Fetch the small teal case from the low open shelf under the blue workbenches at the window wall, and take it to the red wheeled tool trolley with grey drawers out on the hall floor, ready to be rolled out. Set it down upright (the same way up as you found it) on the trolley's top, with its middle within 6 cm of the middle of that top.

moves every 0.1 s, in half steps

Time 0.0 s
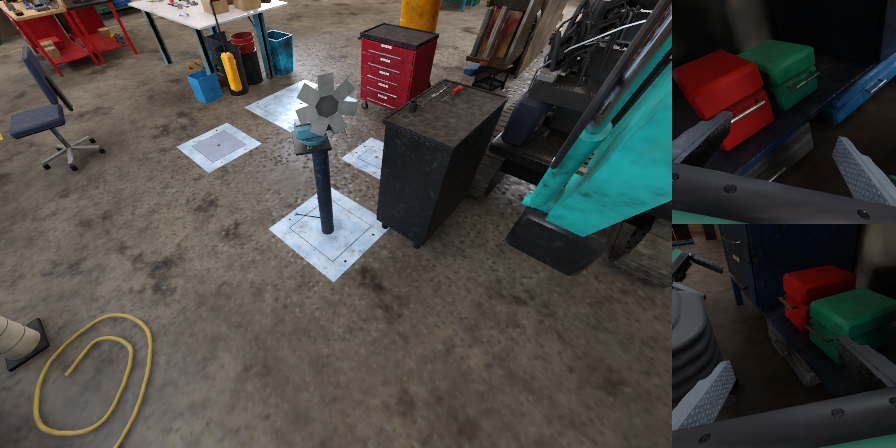C549 R450854000533535412410484460110e442761000 L541868000410539483501541591110e622766000

R500498500 L500498500
hold
R500496500
Re498500504 L501496501e506500500
Re498502507 Le510500499
Re498504510 L500496500e511502498
Re498502510 Le510502496
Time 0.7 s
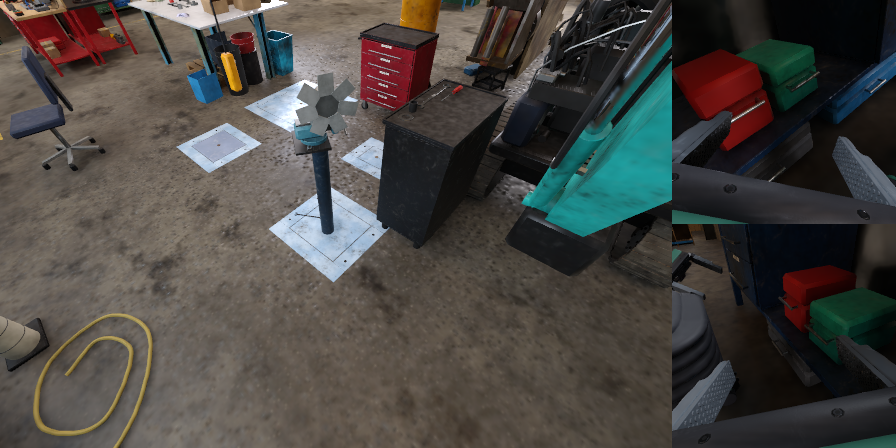C549 R450854000533535412410484460110e442761000 L541868000410540483501541591110e623766000

Re497504511 Le511502498
Re497504511 Le514504498
Re497506511 Le514504498
Re498506513 Le514504498
Re500506511 Le513504499
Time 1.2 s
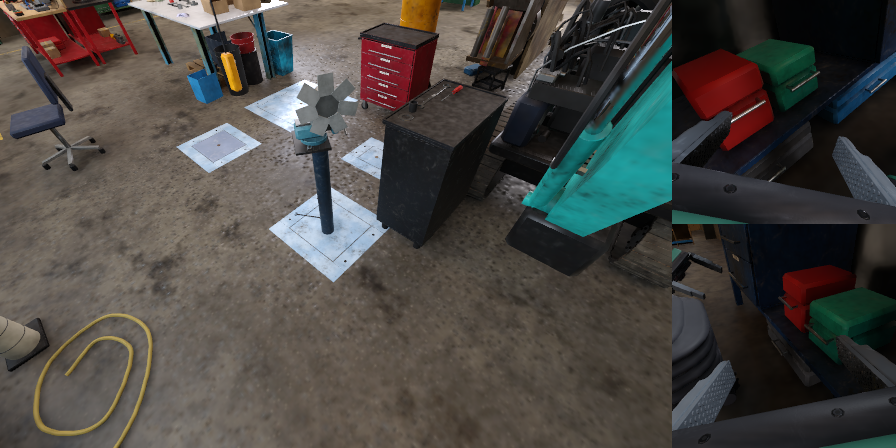C549 R450854000533535412410484460110e441763000 L541868000410540483501541591110e627767000

R501496501e500506511 Le513504499
Re500506511 Le513504499
Re501508510 Le511506500
Re500506508 Le508504500
Re501506507 Le508504500
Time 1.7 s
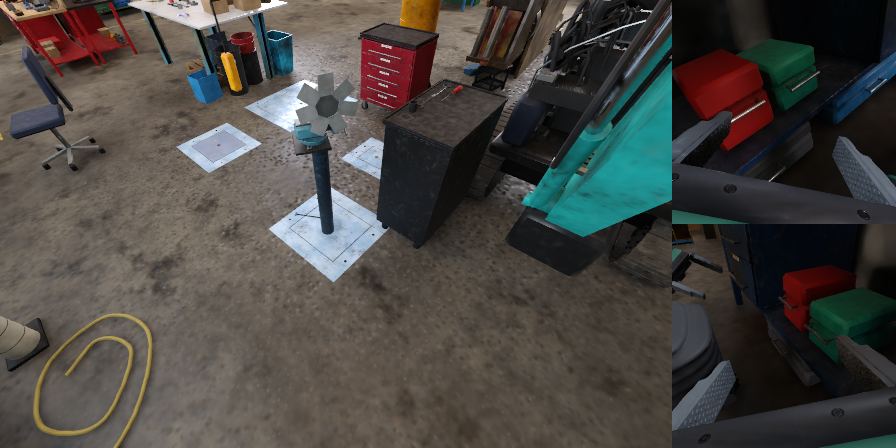C549 R450854000533535412410484460110e442764000 L541868000410540483501541591110e630768000

R500498500e501508507 Le508504500
Re504508507 Le508506503
Re504506507 Le507504502
Re505506506 Le504504502
Re504506504 Le504504502
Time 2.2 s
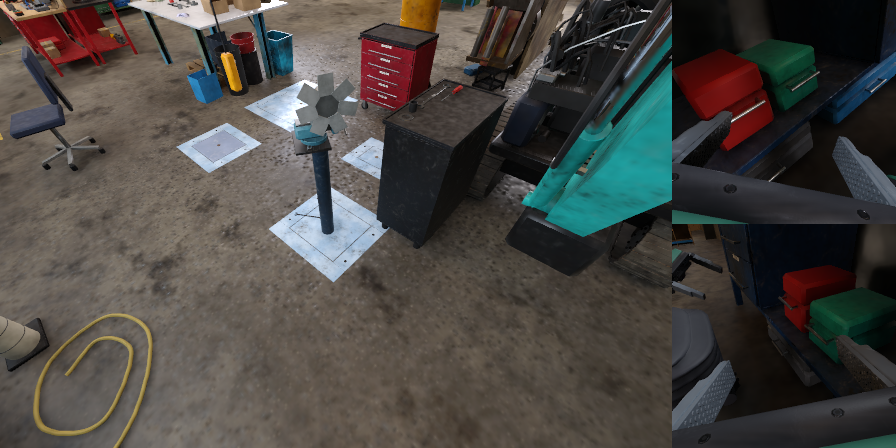C549 R450854000533535412410484460110e442765000 L541868000410540483501541591110e632769000

R500498500e506506503 Le503504503
Re506506503 Le501504501
Re504506502 L500498500e500504500
R500498500e504504502 Le500504500
hold
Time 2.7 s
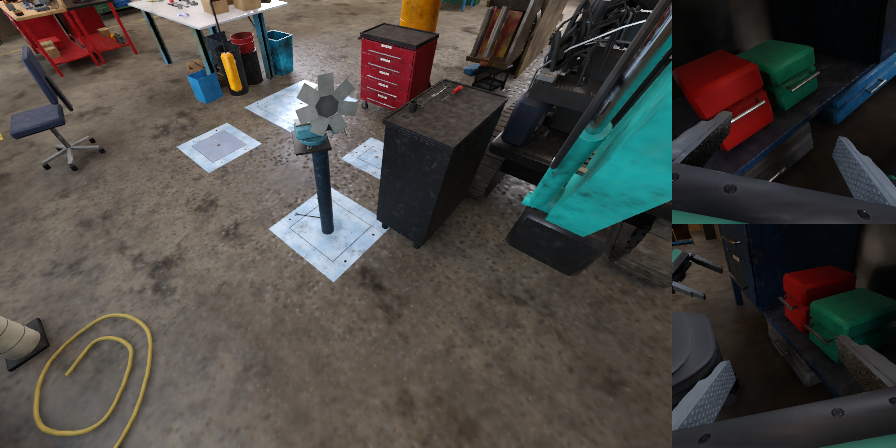C549 R450854000533535412410484460110e444766000 L541868000410540483501541591110e632769000

R500500500e501504501 L500500500e500502503
Le499502499
hold
hold
hold
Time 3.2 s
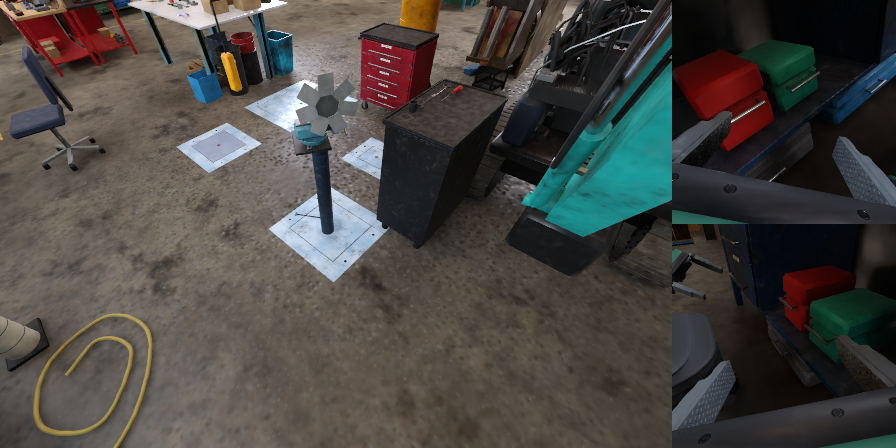C549 R450854000533535412410484460110e444767000 L541868000410539483501541591110e632769000

R504508475508500506494
R509518448516498515484
R513526426525498521500
R512528418529498522492
R513530414530498524500
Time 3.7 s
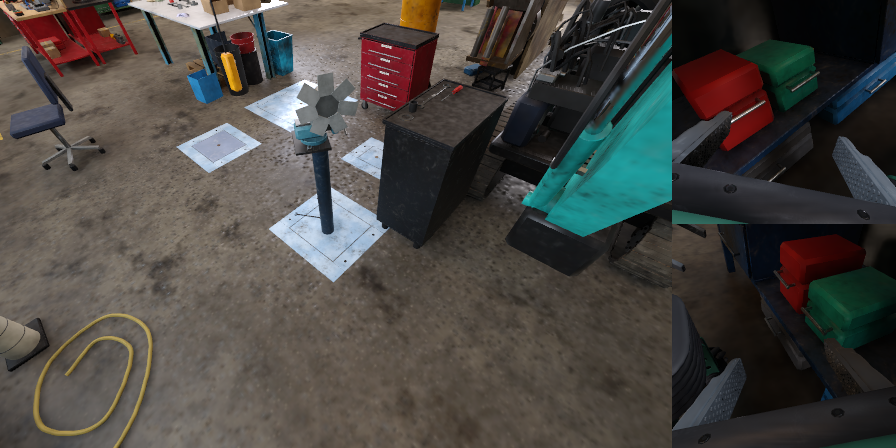C549 R452860000528554421413479455086e436766000 L541868000410540483501541591110e632769000

R512530413530498527491
R512528413530498527500
R511528414530498527490
R511528414532498525500
R509528415532500525491
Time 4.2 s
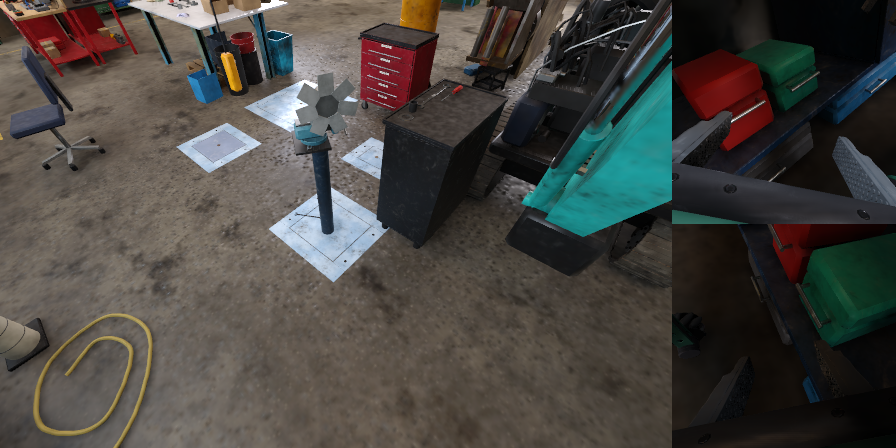C549 R455869000516578440420474446060e421765000 L541868000410540483501541591110e632769000

R511526414529498525500
R509526415529498525491
R509526415530498527500
R509524415530498527493
R510518420527498524500e584474346
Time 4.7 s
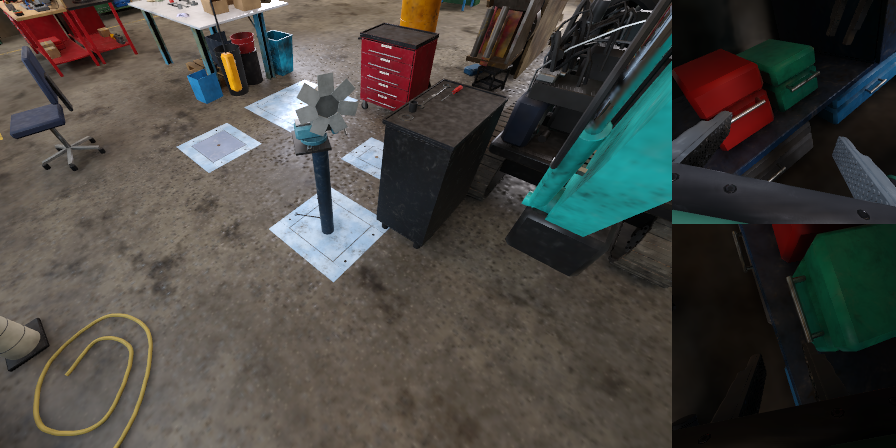C549 R458877000497593463427473437042e429755000 L541869000410540483501540591110e632769000

R509514427523498522494
R507514437520498519500
R506512445519498518496
R507510455516500515500
R506508465512500510500
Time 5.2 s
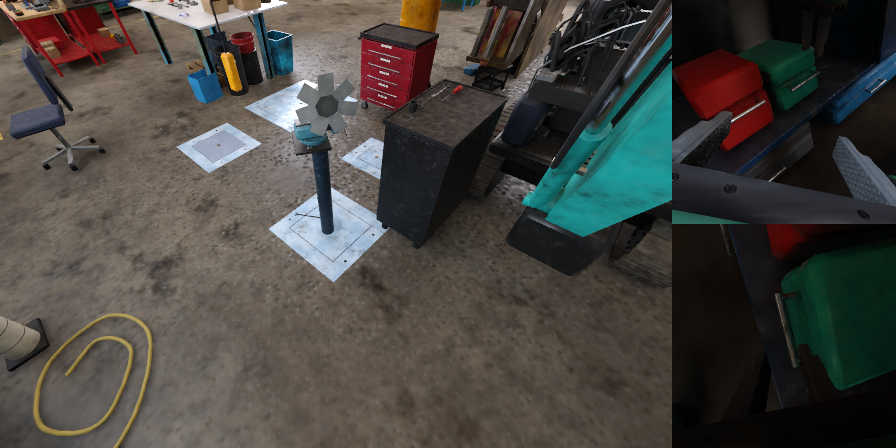C549 R460881000484597480432474432032e447758000 L541869000410540483501540591110e632769000

R502504479505500506500
R500500494503500503500
hold
R501496501
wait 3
R500496503
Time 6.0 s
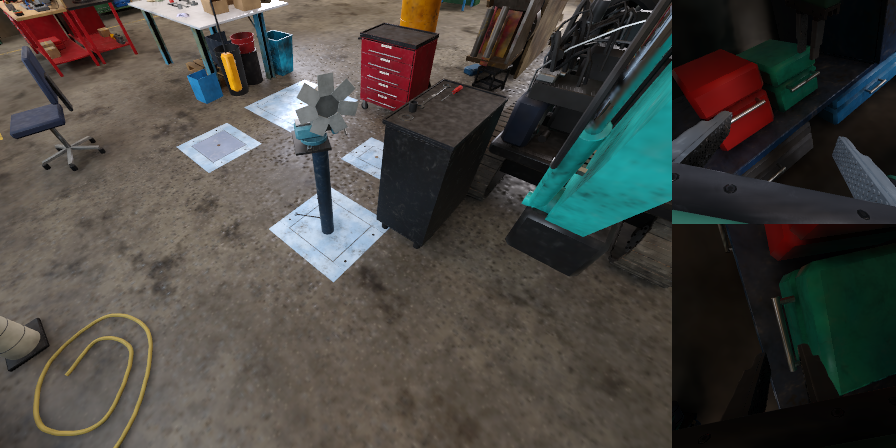C549 R460881000482597482432474431032e449760000 L541869000410539483501540591110e632769000

R500494503
hold
hold
hold
R496520496
R492546491499498499497
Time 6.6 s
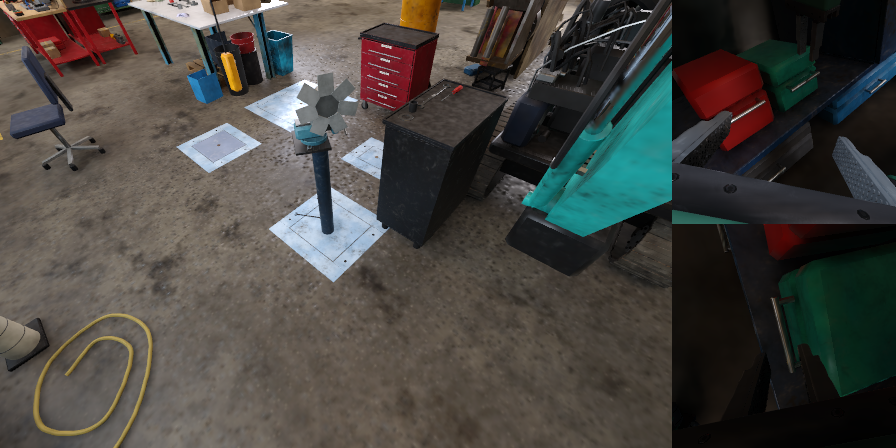C549 R460884000482597482432475431030e449761000 L541869000410539483501541591110e632769000

R491562490500498497500
R489562488
R488562487
R488564487500500500494
R489560488
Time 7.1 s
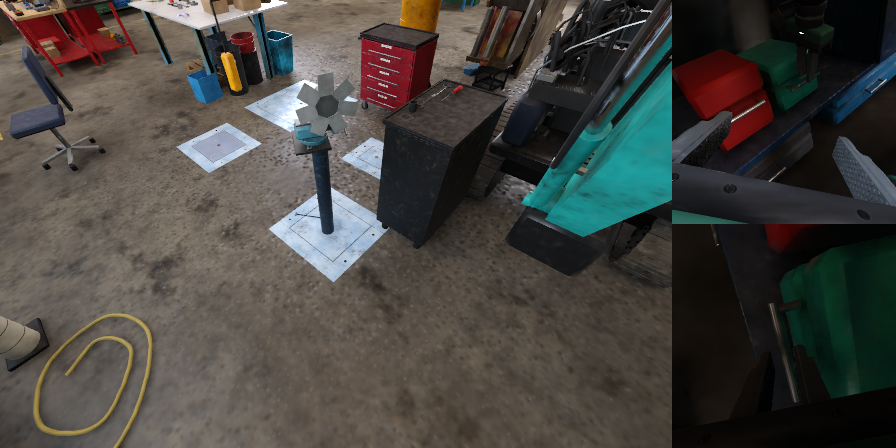C549 R457901000483597483432476430023e451777000 L541869000410540483501540591110e632769000

R489554491497500500495
R492544491
R493536493
R495528494
R494520497
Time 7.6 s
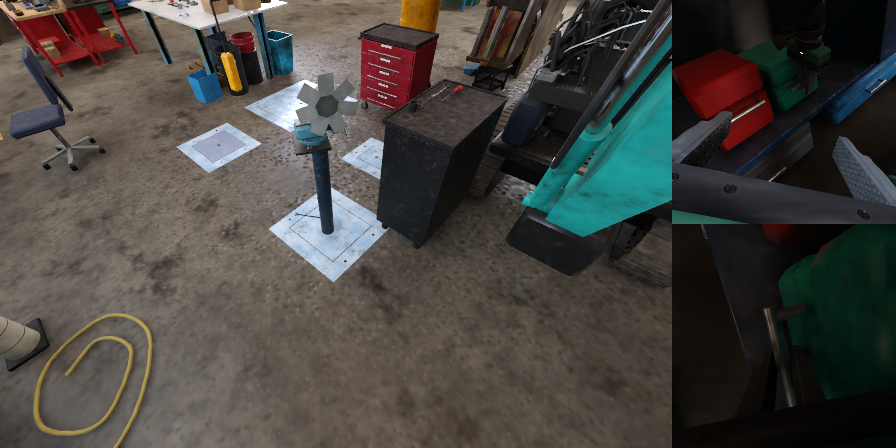C549 R455912000484597482432476430018e454789000 L541869000410540483501540591110e632769000

R497510497
R499500499500500500497
hold
hold
hold
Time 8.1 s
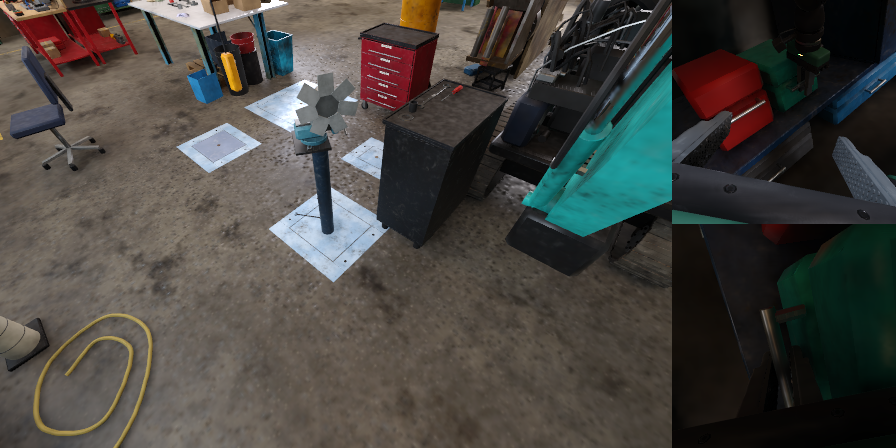C549 R454913000484597482432476430015e455791000 L541869000410539483501541591110e632769000

R500498500500500500485
hold
hold
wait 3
R501488501499500501500
R501472501496500504500
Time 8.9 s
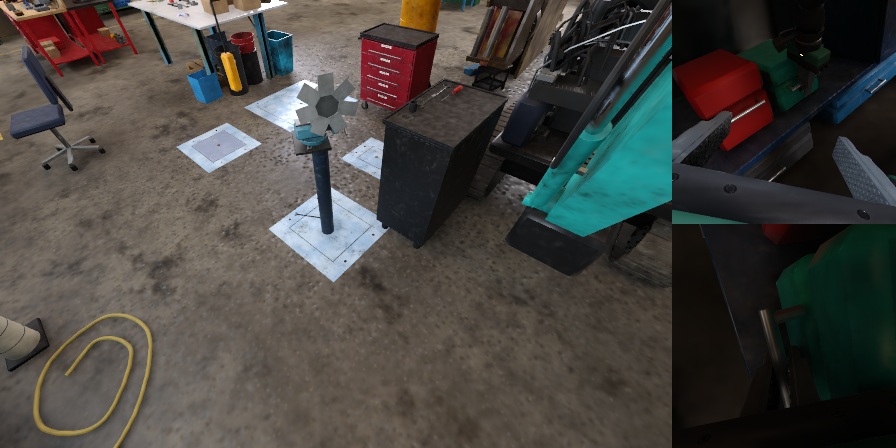C549 R454913000483597482432475431011e455790000 L541869000410540483501540591110e632769000

R503448503494500505500
R507428510494500505500
R505410512
R515400519491500511500
R523398528
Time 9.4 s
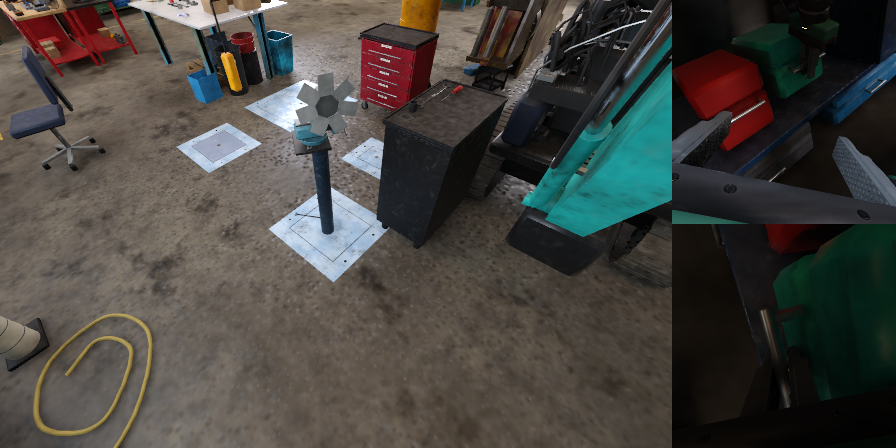C549 R459895000482596481433474431011e451773000 L541869000410539483501540591110e632769000

R521398529
R516398523
R513402518
R507408513
R507408510
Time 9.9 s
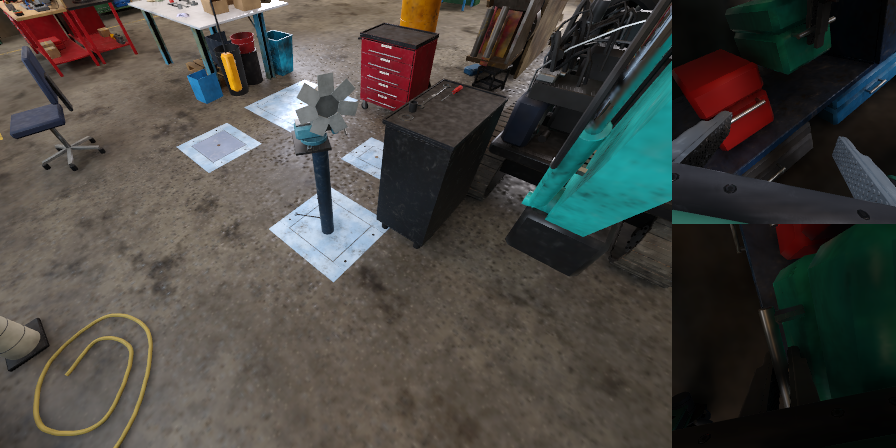C549 R463874000483597482433475431011e449752000 L541869000410539483501540591110e632769000

R502416509
R503428506
R501442504
R499450501
R497460500
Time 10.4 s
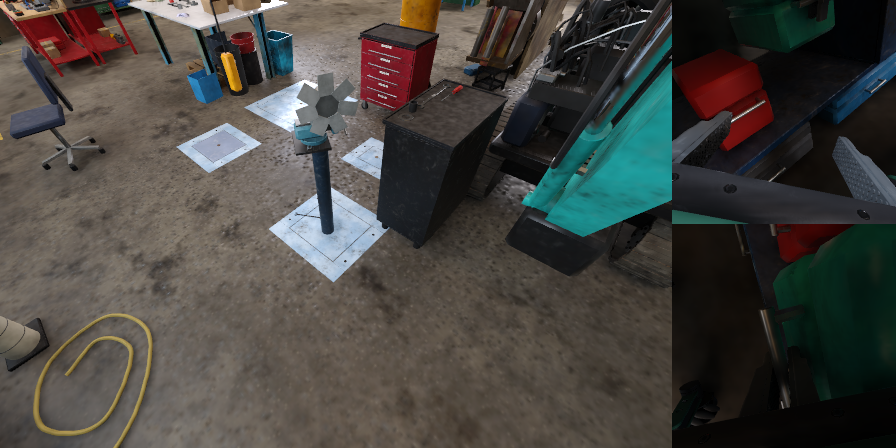C549 R465860000483597482433476430011e450741000 L541869000410539483501540591110e632769000

hold
hold
hold
hold
R497486497488500511500
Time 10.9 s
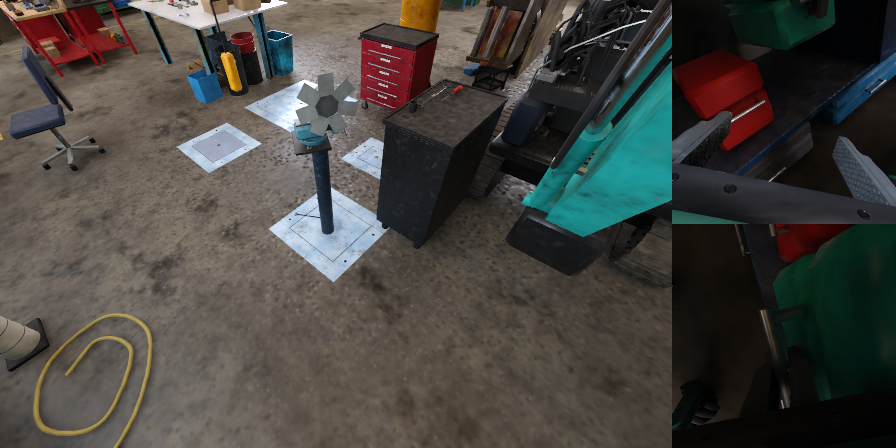C549 R465859000484597482432476430011e450740000 L541869000410540483501540591110e632769000

hold
B499500500
B495500498
B490499497
B484499495
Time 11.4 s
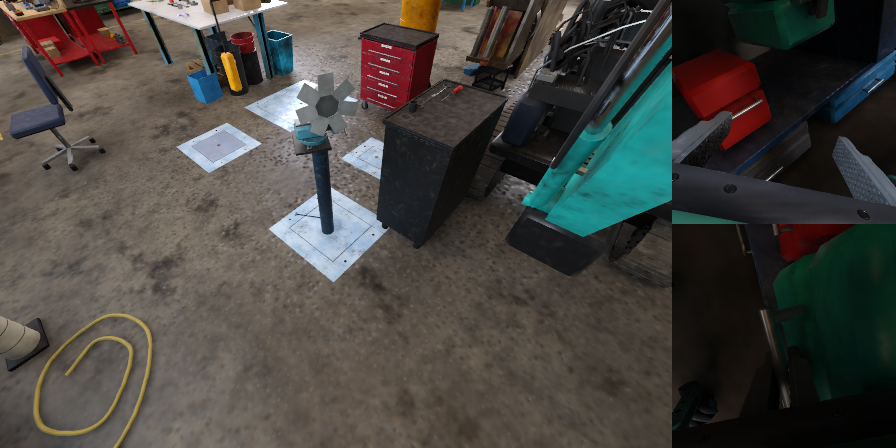C549 R466859000483597481432475431011e451740000 L542869000410540484501540592110e633769000

R497486500490500512500 B478498493
B473498491
B469498490
R496488498491500508500 B464498489
R496488498488500511500 B458498487
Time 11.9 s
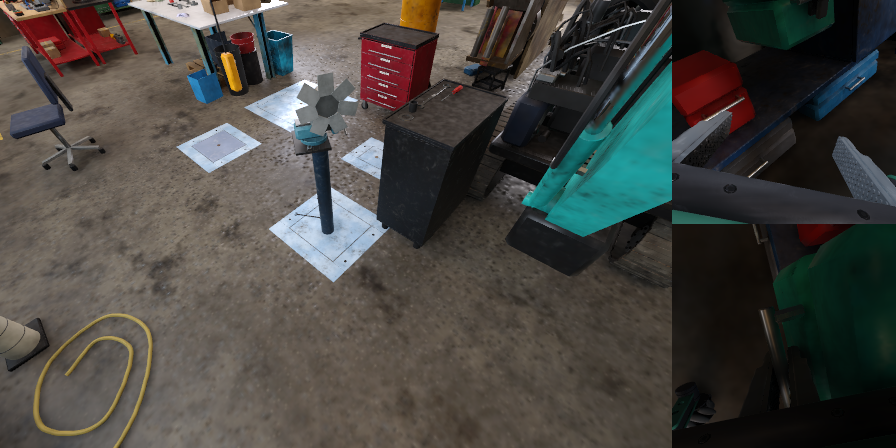C549 R474859000481596481430473434011e461739000 L549869000409540487505540591110e641769000

B454497485
R497484500 B450497484
B446497483
B442497482
R497484500491502511500 B439496481
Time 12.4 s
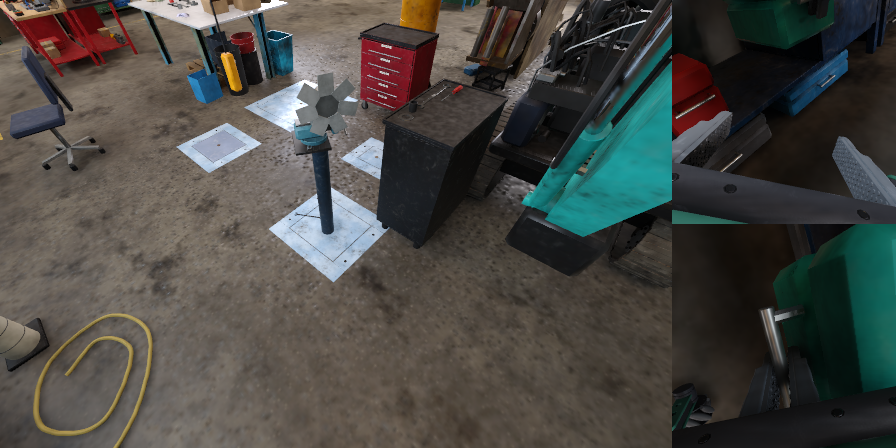C549 R490859000479596481426471439011e480739000 L564869000408540493511540591110e654769000

R497486500 B436496480
R496488498493500510500 B433496479
Re494508500 B431497478
B430497477
R497486500 B428496477
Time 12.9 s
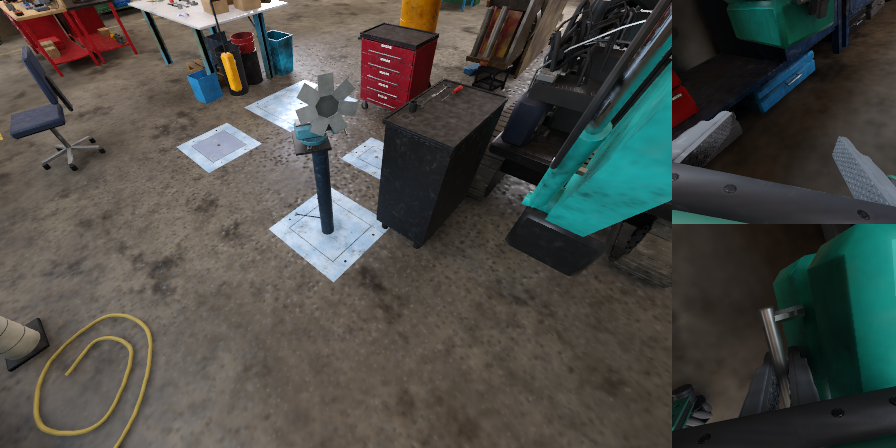C549 R511859000477596483422471445011e507739000 L583869000408540501518540590110e674769000

B427496477
B427496477
B427496477
B427496477
R497488500494500511500 B427496477
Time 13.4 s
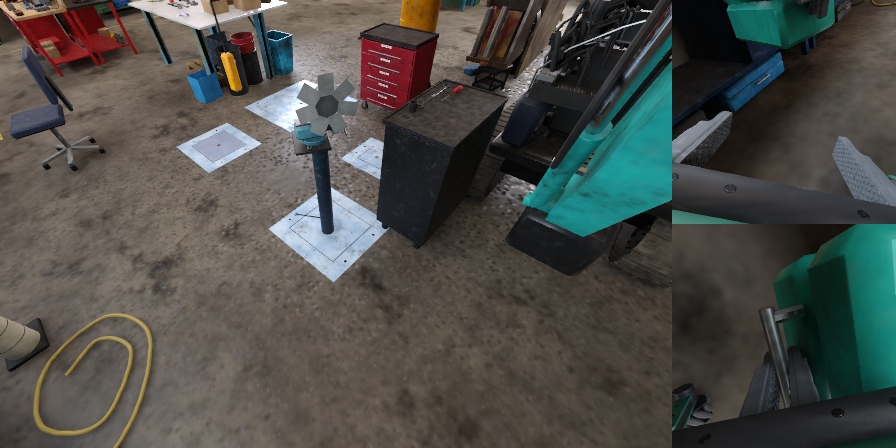C549 R535859000476596485417471452011e538739000 L604869000409540508525540588110e697769000

B428496477
B430497478
B432497479
B434496479
R496486498 B437496480
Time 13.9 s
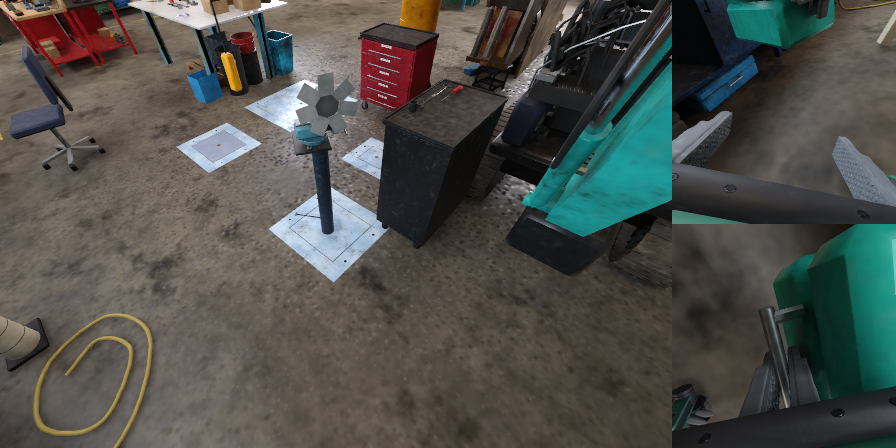C549 R565859000474596487413471460011e571739000 L631869000410539516533540585110e720769000

B440497481
B444497482
B447497483
B451497485
B456497486
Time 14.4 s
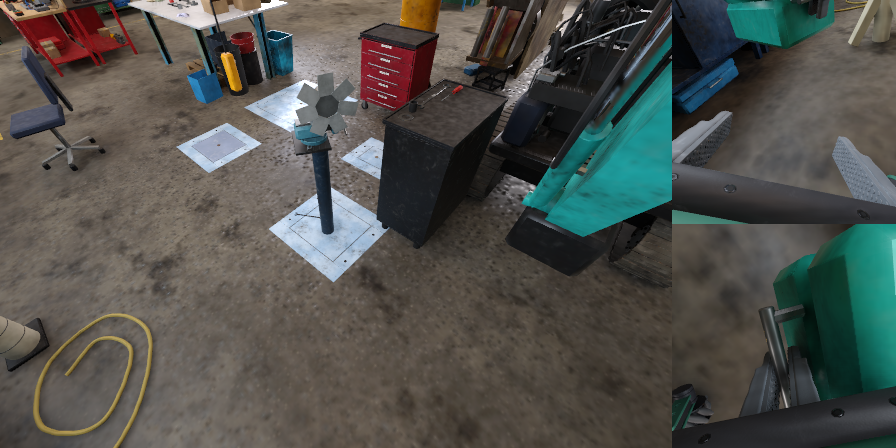C549 R588858000473596488411471465011e599739000 L651869000411539522538541583110e739769000

B460498487
B465498489
B470498491
B475498492
B480499493
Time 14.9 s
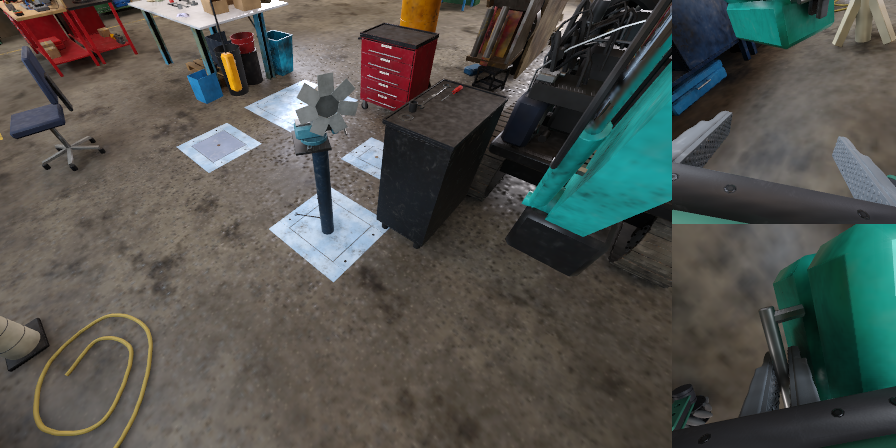C549 R601858000473596489410471469011e616739000 L663869000412539525542540581110e751769000

B486499495
B491499497
hold
B500497498
B501492495
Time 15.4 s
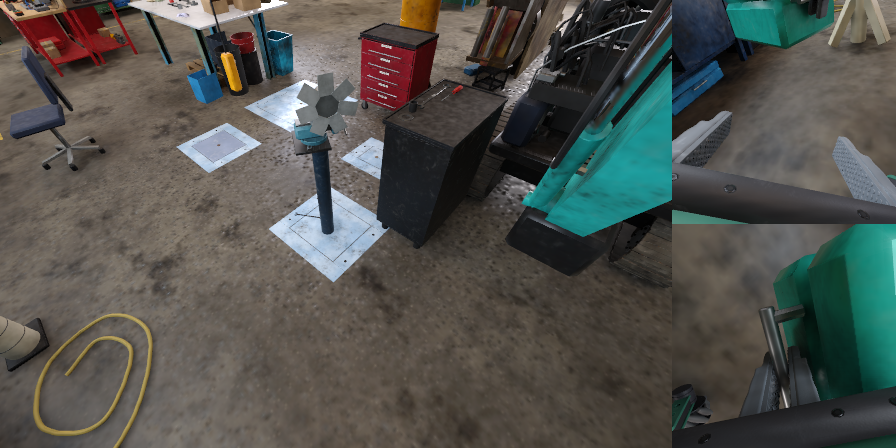C549 R604859000473596490409471469011e620739001 L665869000412539526542540581110e753769000

B500486491
B500480486
B501474482
B501469478
B500464475
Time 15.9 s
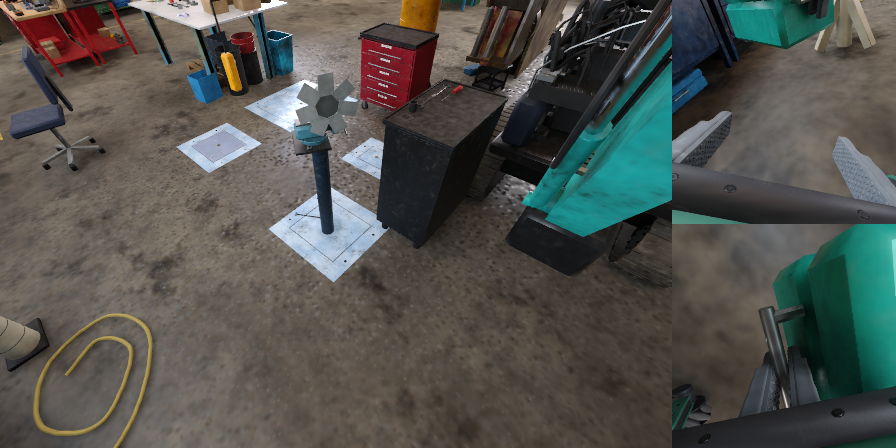C549 R596859000472596492408471475011e618739018 L654869000414540532548540578110e743769000

B500459471
B500454467
B500450464
B500446462
B500442459
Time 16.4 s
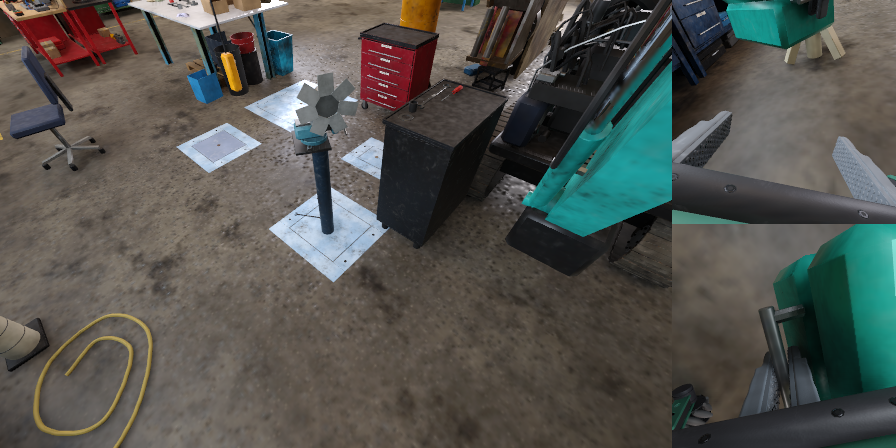C549 R586859000471596495405471488011e616739055 L637869000419539544558540571110e721769000

B499438457
B499435455
B499433453
B499431451
B499429450
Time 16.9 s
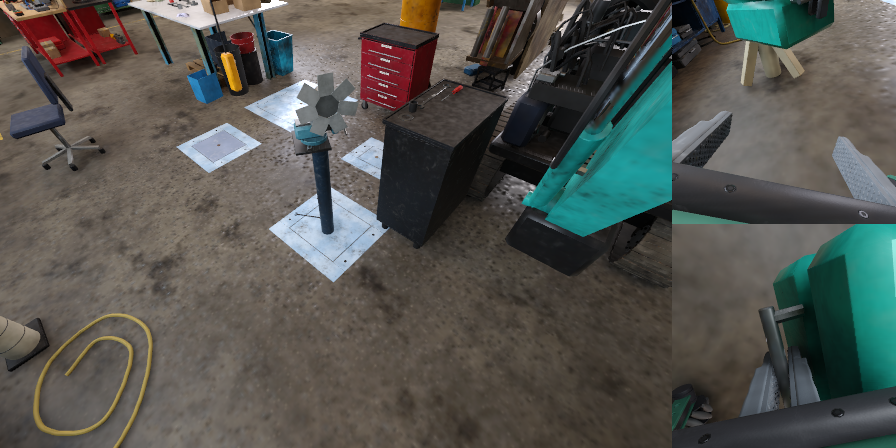C549 R582859058471596501404471505011e621739106 L622869000428539557570540559110e697769000

B499427449
B499427448
B499427448
B499427449
B499427449
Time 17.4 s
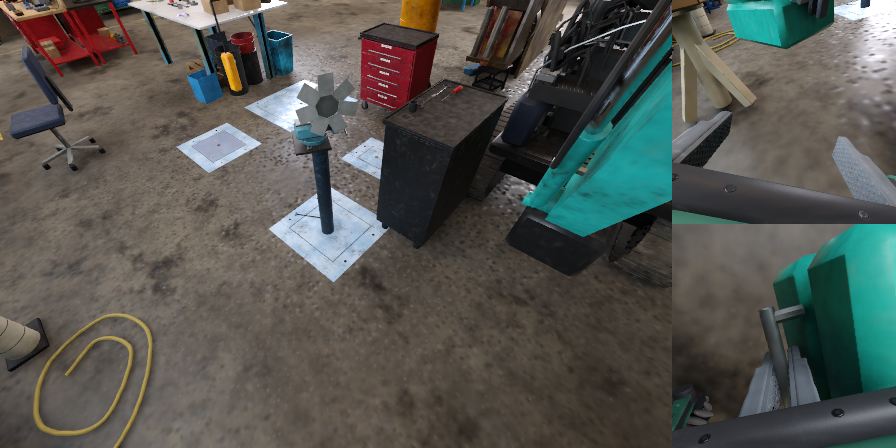C549 R590859121472596506407471524011e636739160 L616869049441540570580540545110e676769000

B498429450
B498431451
B499433452
B500435454
B500438457
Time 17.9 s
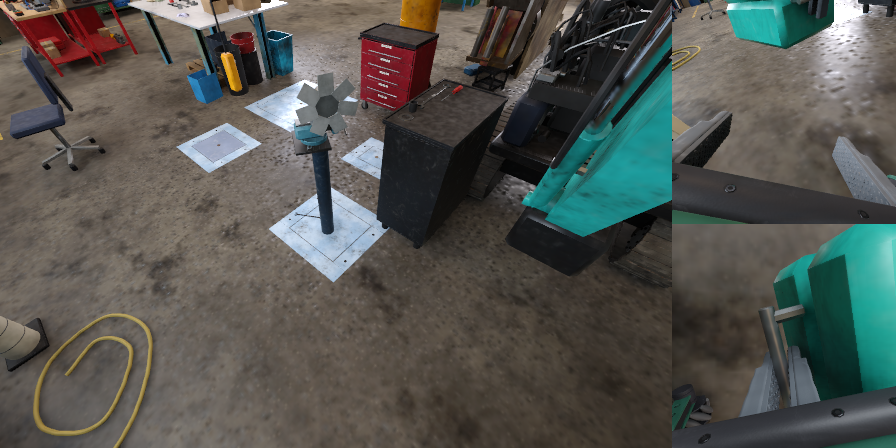C549 R608859178473596511413471541011e661739208 L620869102455540580587540529110e666769016

B499441459
B499445461
B500449464
B500454468
B500459471
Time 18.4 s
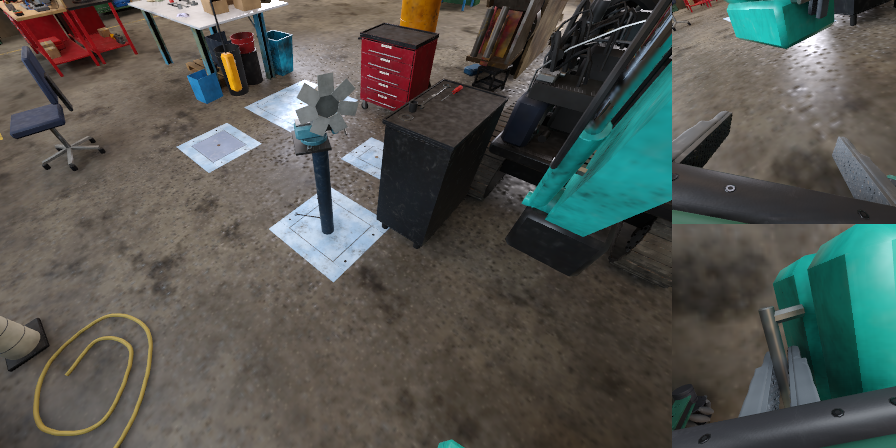C549 R628859218475596515420471552011e686739242 L630869141466540585590540517110e663769051

B500463474
B500468478
B500474482
B501480485
B501486489
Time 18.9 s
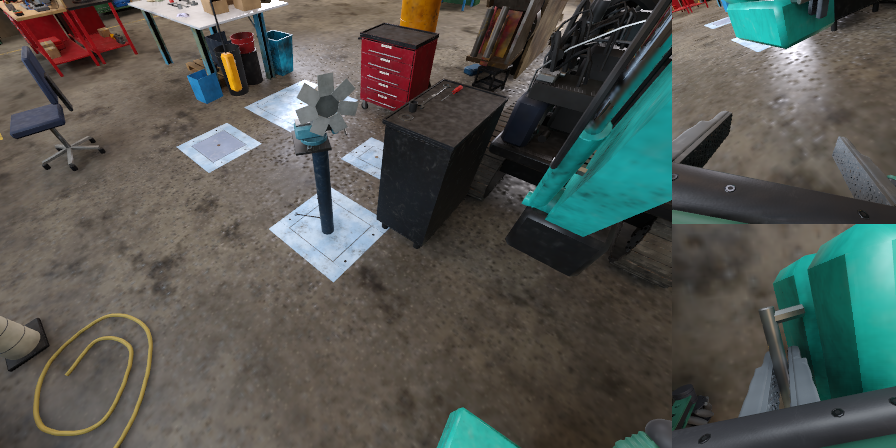C549 R641859238476596517424471558011e702739259 L637869161472540587591541510110e664769071

B500491494
hold
B502500500
B505501500
B509500501
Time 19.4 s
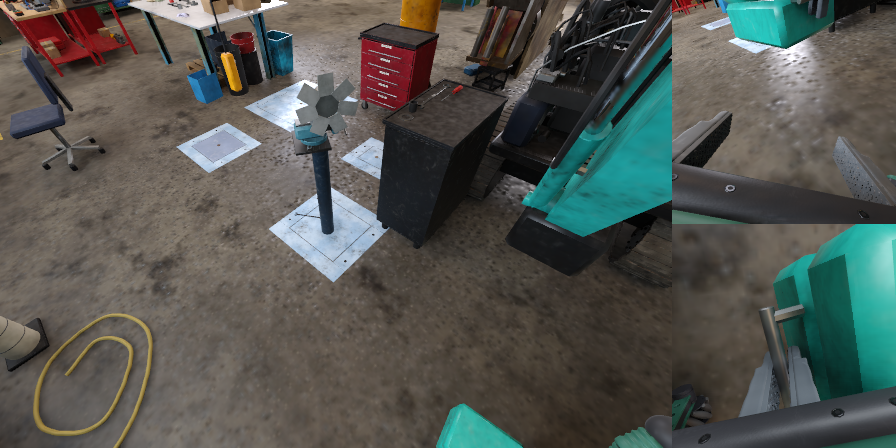C549 R641859240476596517424471558011e703739261 L637869163473539588591540510110e663769074

B512499501
B516499501
B519499501
B523499501
B526499501
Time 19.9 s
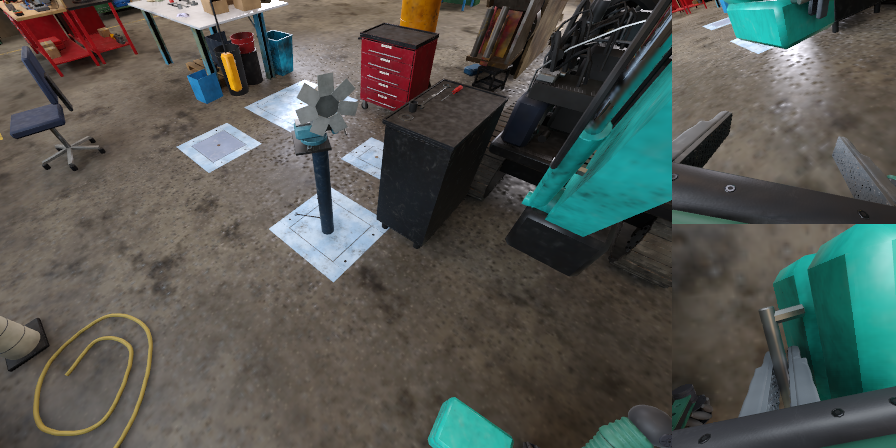C549 R634859246476596517424471558011e696739268 L630869169473539588591540510110e657769080

B529499502
B532499502
B536498502
B539498502
R498488504508500509500 B542498502
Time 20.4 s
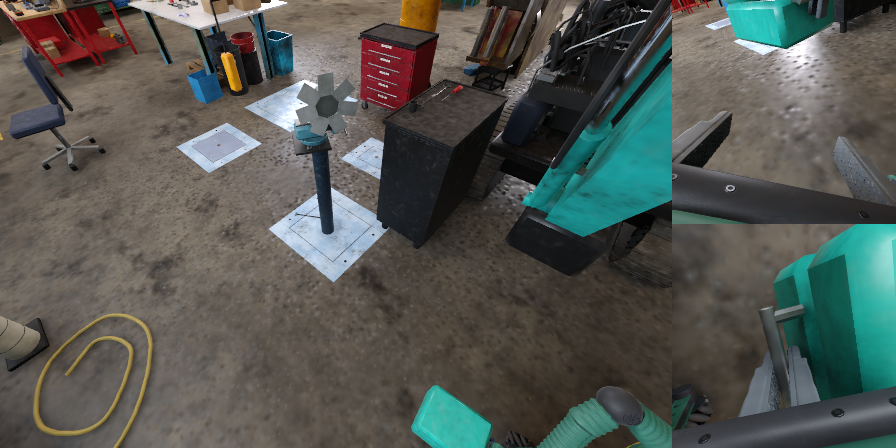C549 R620859257476596517424471557011e682739279 L616869180472540587591540511110e644769091

B544498502
B547498502
B550498503
B553497503
B555497503
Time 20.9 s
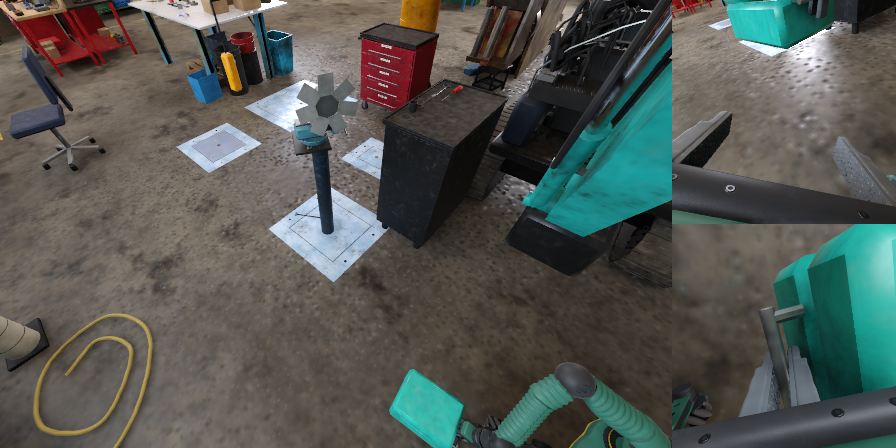C549 R596859275476596517423471556011e660739296 L594869198471539587591540512110e624769108

B557497503
B559498503
B562498503
B564497503
B566497504
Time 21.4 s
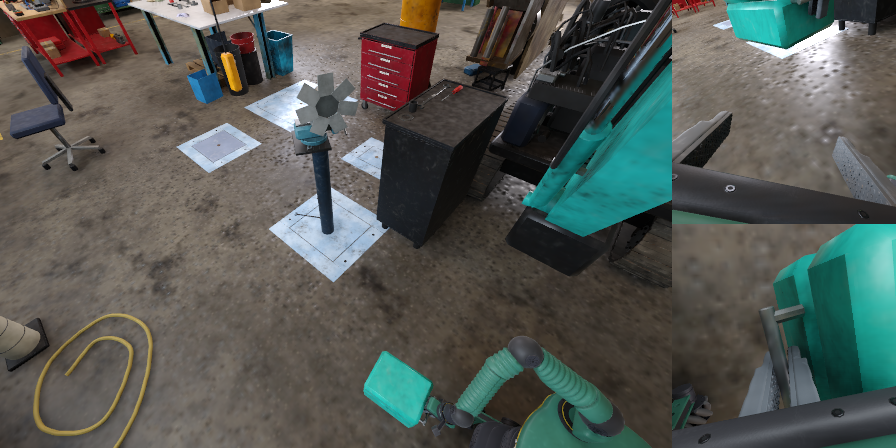C549 R569859295476596517422471555011e634739316 L568869218470540587591540513110e600769128

B567497504
B569497503
B570496503
B571496504
B572497504
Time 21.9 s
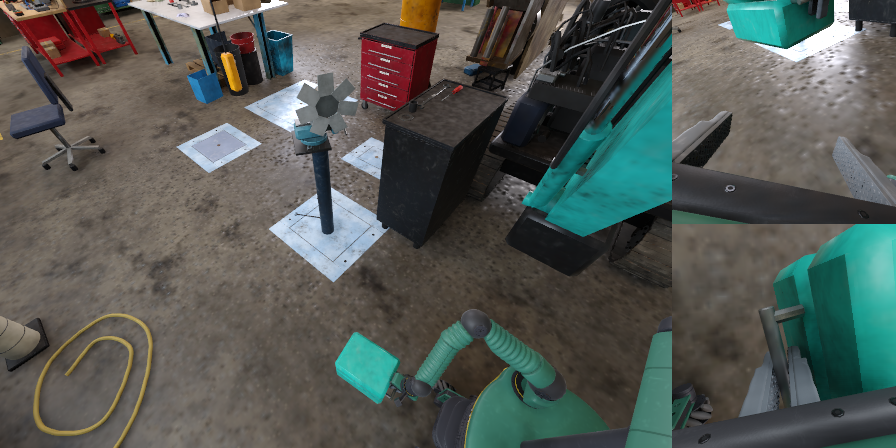C549 R542859315476596516421471555011e603739339 L541869238469540586590540514110e571769150

B574497504
B575497504
B575497504
B575496504
B575496504
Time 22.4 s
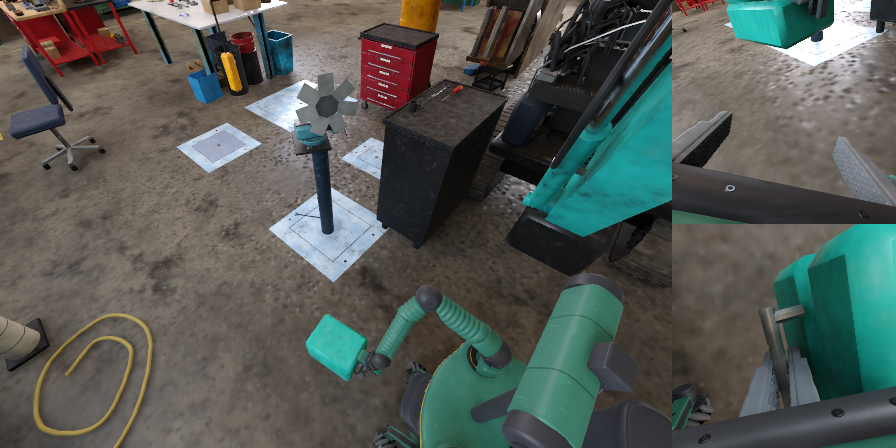C549 R505859341475596516421471553011e569739364 L505869264467540586590540516110e540769174

B576497504
B576497504
B576496504
B575496504
B574497504
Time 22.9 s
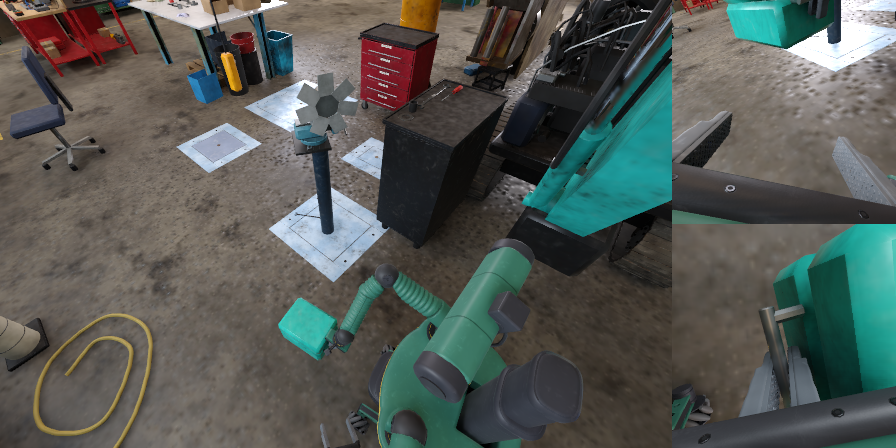C549 R471859364475596515420471552011e534739388 L472869287466540585590540517110e509769198

B574497503
B573497503
B572497504
B571497504
B570496504
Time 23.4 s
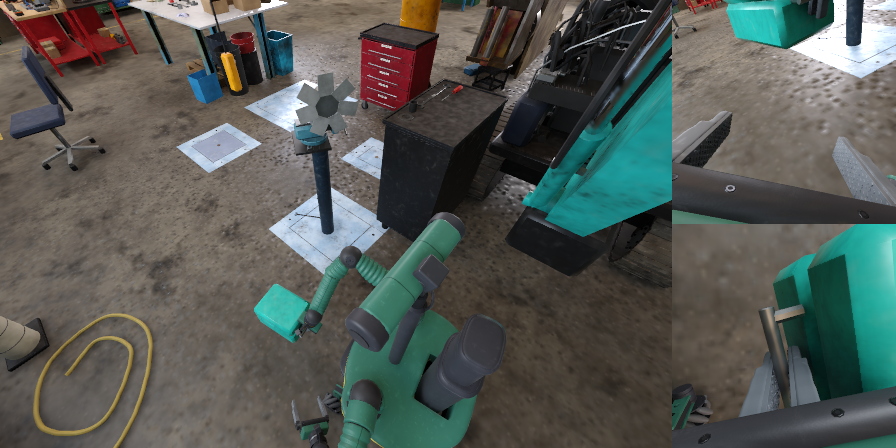C549 R438859386475596515419471551011e501739411 L440869309465540585590540518110e478769221

B569496504
B567497503
B565498503
B563497503
B561497503
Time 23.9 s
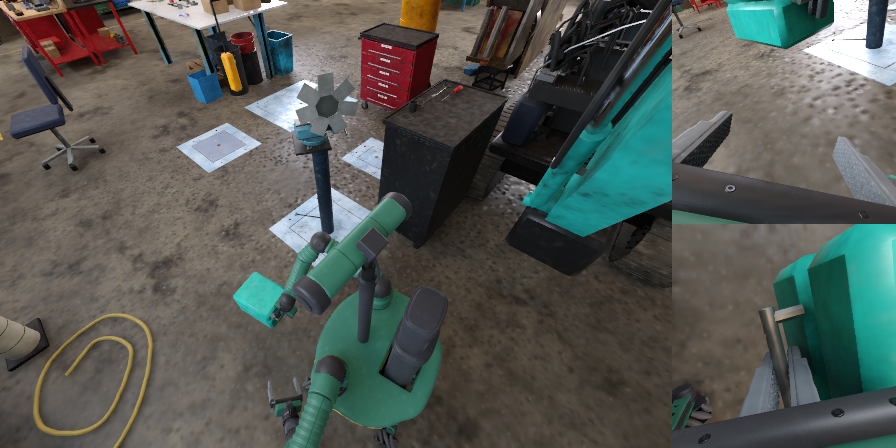C549 R407859406475596515418471550011e470739432 L411869329464540584589540519110e449769241

B559497503
B556497503
B554498503
B552498503
B549498503
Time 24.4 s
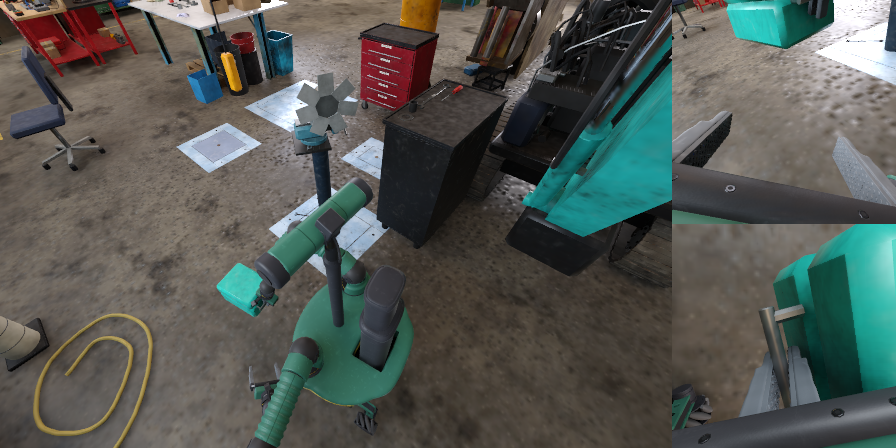C549 R382859421474596514418471549011e443739449 L387869345463540584589540520110e425769258

B546498502
B544498502
B541498502
B537498502
B534498502
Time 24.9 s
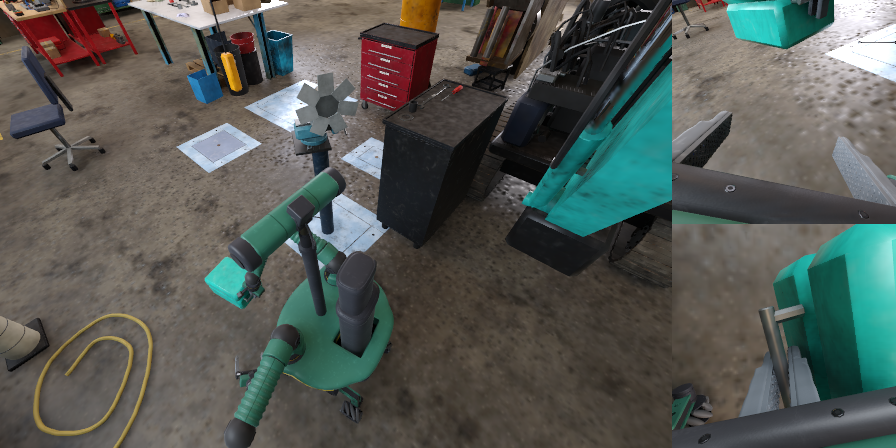C549 R363859433475596514417471548011e423739461 L368869356462540584589540521110e407769270

B531498502
B528499501
B525499501
B522499501
B518499501
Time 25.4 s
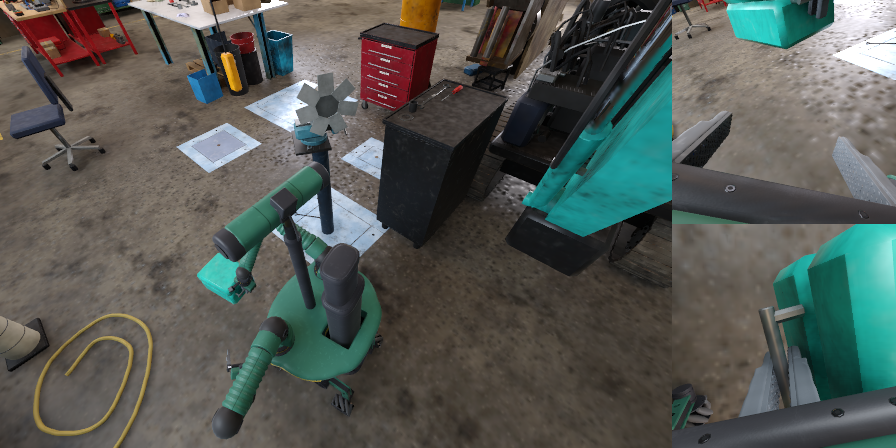C549 R351859441474596514417471548011e411739469 L356869364462540584589540521110e395769278

B515499501
B511500501
B507500500
B504500500
hold
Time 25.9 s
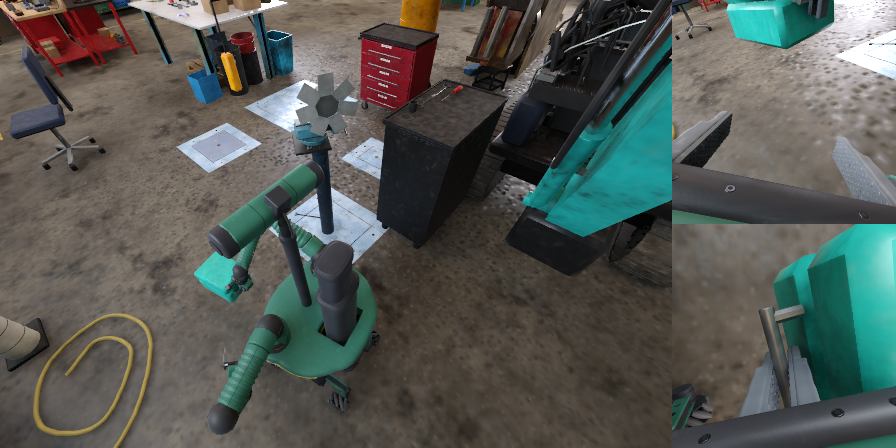C549 R347859443474596514417471548011e406739472 L353869366462540584589540522110e391769281

B503500500
B506500499
B510500498
B514500498
B517500498
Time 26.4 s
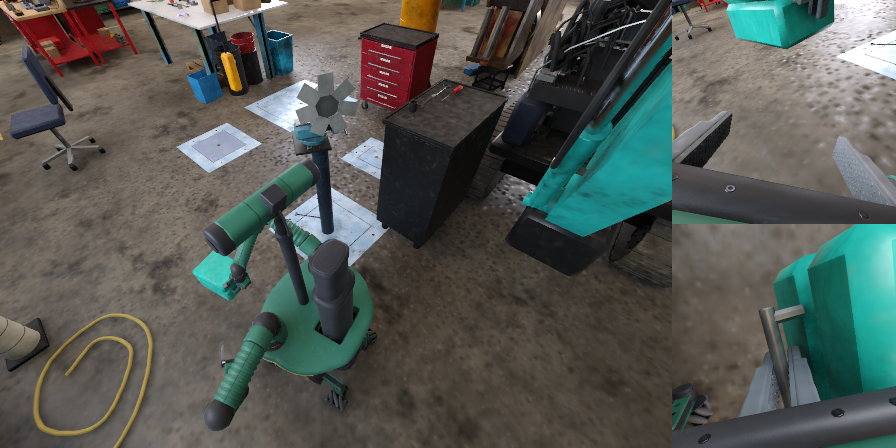C549 R343859446474596514417471548011e402739475 L348869369462540584589540521110e386769284

B520500497
B524501497
B527501496
B530500495
B534500495
